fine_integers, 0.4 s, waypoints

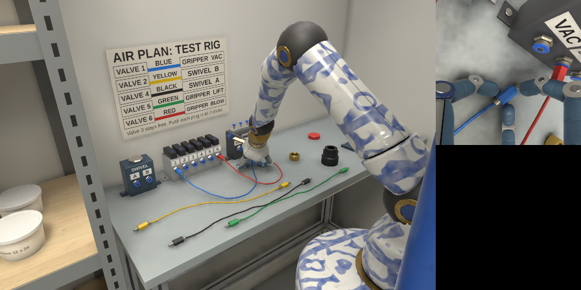R 655 7 9, 55 -16 -82, 14 -95 29, 31, tips 0 -23 132, 20 12 133, -20 12 132. Base. Camera -224 462 532, 85 -32 -41, -37 -93 -5
65526,741,892,27659,3237,8146,3053,0,-2259,13207,2041,1227,13273,-2036,1153,13222,0,0,0

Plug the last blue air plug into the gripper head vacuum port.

65548,685,623,27626,3252,8131,1475,0,-1660,13308,1341,827,13273,-1379,804,13317,-4,32,0
